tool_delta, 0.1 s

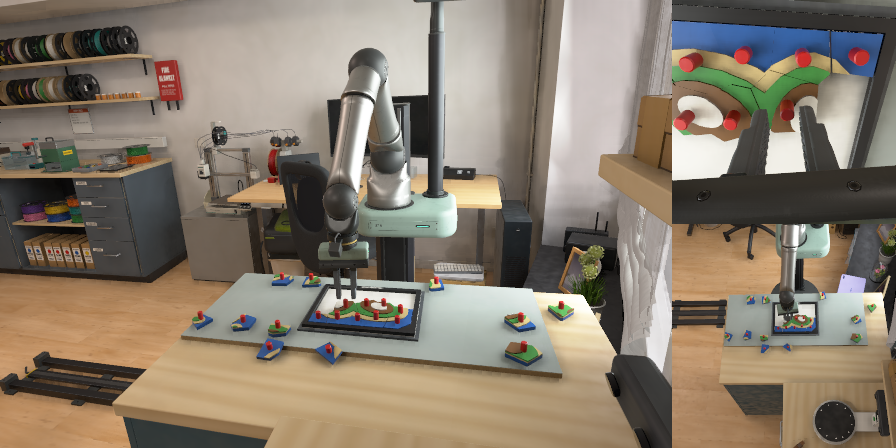R -5 473 913, 0 100 0, -99 0 11, 24. Base. Camera 544, -2 31 95, 100 6 0

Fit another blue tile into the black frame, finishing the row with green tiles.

R504472494500500494499 B500500500
